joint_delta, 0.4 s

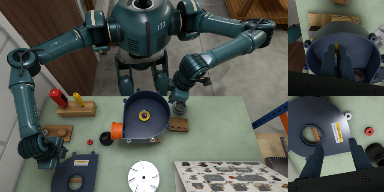R joints 109 54 -122 71 -74 78 -68, 531 -430 922, 0 0 -100, -98 19 0, 46. L joints 114 28 -96 100 -63 84 142, 413 46 1056, -5 -17 -98, 95 -33 0, 7. Torso joints 356. Base. Camera 704 -116 1635, -49 8 -87, 18 98 -1

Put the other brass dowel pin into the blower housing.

L513397555518538509459493 B500500500
